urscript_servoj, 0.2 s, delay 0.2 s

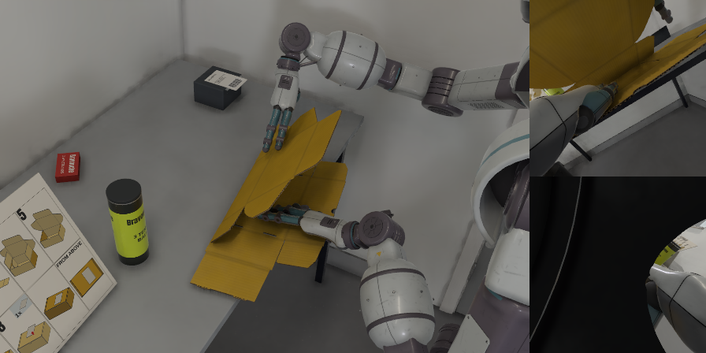R joints 63 39 -29 85 89 -96 -73, 700 -261 876, -1 4 -100, -18 98 4, 119, tips -2 -32 139, 37 178 119, 6 190 126. L joints 23 23 -51 124 -34 -72 60, 513 -7 743, 37 -1 -93, -93 -2 -37, 34, tips 67 -129 91, 38 -177 120, 6 -190 126. Torso joints 471. Base. Camera 172 929 1810, 33 -68 -65, -88 -47 4
servoj([1.1056, 0.6796, -0.5105, 1.4827, 1.5462, -1.6808, -1.2783]) # right
rq_move(0) # right
set_thumb([-0.002, -0.032, 0.139]) # right
set_index([0.037, 0.178, 0.119]) # right
set_middle([0.006, 0.190, 0.126]) # right
servoj([0.4098, 0.4061, -0.8880, 2.1714, -0.6007, -1.2637, 1.0442]) # left
rq_move(183) # left
set_thumb([0.067, -0.129, 0.091]) # left
set_index([0.038, -0.177, 0.120]) # left
set_middle([0.006, -0.190, 0.126]) # left
set_torso([0.471])
set_base([0.000, 0.000, 0.0000])

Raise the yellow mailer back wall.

servoj([1.0491, 0.7102, -0.4876, 1.5465, 1.5318, -1.6307, -1.2158]) # right
set_thumb([-0.002, -0.035, 0.138]) # right
set_index([0.038, 0.177, 0.120]) # right
set_middle([0.007, 0.189, 0.126]) # right
servoj([0.4271, 0.3949, -0.8656, 2.1583, -0.5013, -1.3063, 1.0117]) # left
rq_move(214) # left
set_index([0.038, -0.175, 0.122]) # left
set_middle([0.003, -0.174, 0.142]) # left
set_base([0.000, 0.000, 0.0001])
